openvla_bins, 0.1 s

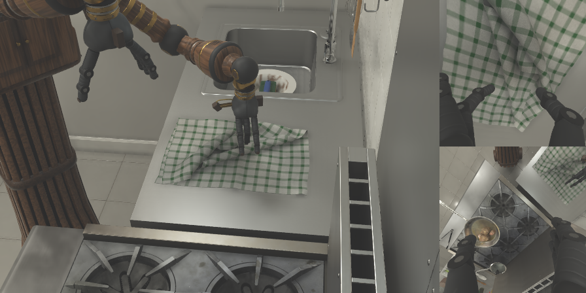R -208 -132 1173, 4 77 64, 80 -41 43, 126, tips 0 -75 145, 23 74 147, 0 74 147, -23 74 147. L 76 -46 1800, 2 72 70, -12 -69 71, 72, tips 0 50 145, 23 -103 129, 0 -39 146, -23 -103 129. Camera 1225, -4 -77 -64

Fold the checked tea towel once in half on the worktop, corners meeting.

128 128 128 128 128 128 255 128 128 128 128 128 128 128 128 128 128 128 128 126 129 130 129 121 123 107 128 126 128 128 128 128 128 131 128 128 128 128
